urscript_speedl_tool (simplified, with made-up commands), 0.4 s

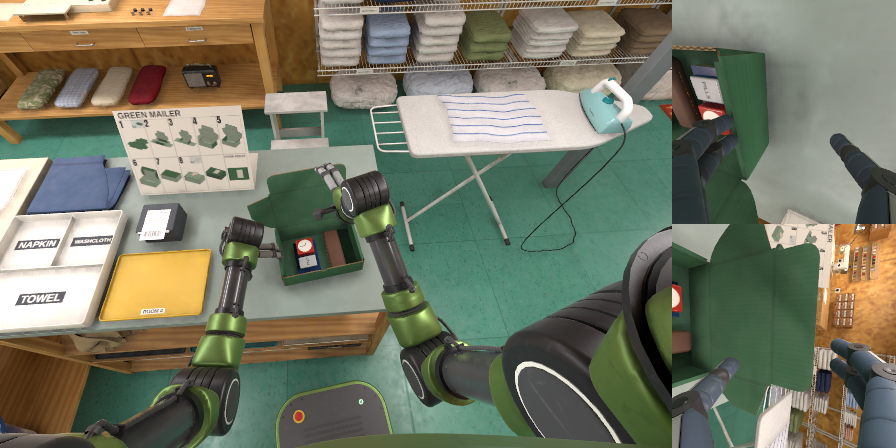R -20 653 519, -41 48 78, -23 -88 42, 98, tips 0 -58 146, 12 57 147, -12 57 147. L -229 872 422, 23 94 26, -95 28 -16, 100, tips 0 59 145, 12 -60 145, -12 -57 147. Base. Camera 948, 0 85 53, 100 0 0

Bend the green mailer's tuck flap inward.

right: speedl(in_tool([-0.018, -0.002, 0.147, -0.08, 0.00, 0.01]), a=5)
right: rq_move(56)
right: set_thumb([0.000, 0.000, 0.000])
right: set_index([0.000, 0.000, 0.000])
right: set_middle([0.000, 0.000, 0.000])
left: speedl(in_tool([0.002, 0.002, 0.003, 0.00, 0.00, 0.00]), a=5)
left: rq_move(79)
left: set_thumb([0.000, 0.000, 0.000])
left: set_index([0.000, 0.004, 0.002])
left: set_middle([0.000, 0.000, 0.000])
set_base([0.000, 0.000, 0.000])
